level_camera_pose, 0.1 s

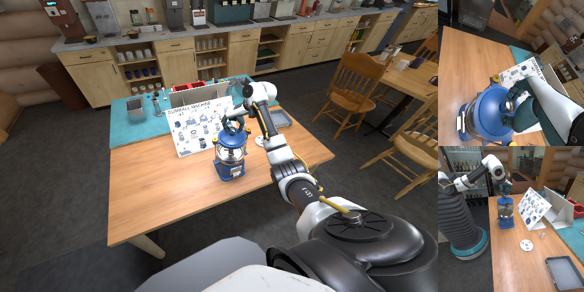R 62 520 569, 1 100 0, -95 1 32, 38, tips 15 20 124, 24 73 125, 6 73 125, -10 41 62, -21 40 55. Base. Head -25 48. Camera 838, 0 74 67, 100 0 0
R516630392501600500405501532038t500500500i500500500m500500500r500500500l500500500 B500500500 E500500

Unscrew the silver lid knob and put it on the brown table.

R515630392500600500436500577038r500500501l500500502 E501500
